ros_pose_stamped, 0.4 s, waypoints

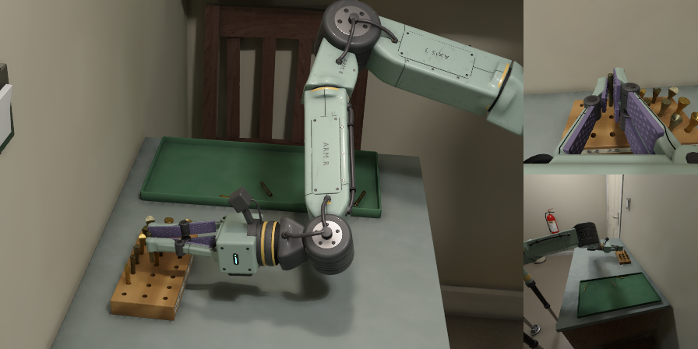R 828 226 88, 99 -9 -12, -9 -100 -2, 6. Base. Camera 635 1270 790, 4 -87 -49, -100 -7 4
pose: {position: {x: 0.8277, y: 0.2259, z: 0.0877}, orientation: {x: 0.746, y: -0.040, z: 0.665, w: 0.023}}
gripper: {position: 0.0061}
base: {forward: 0.0000, left: 0.0000, turn_left: 0.000}

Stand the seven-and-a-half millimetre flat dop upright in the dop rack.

pose: {position: {x: 0.8272, y: 0.2249, z: 0.0700}, orientation: {x: 0.732, y: -0.036, z: 0.680, w: 0.026}}
gripper: {position: 0.0002}
base: {forward: 0.0001, left: 0.0000, turn_left: 0.000}
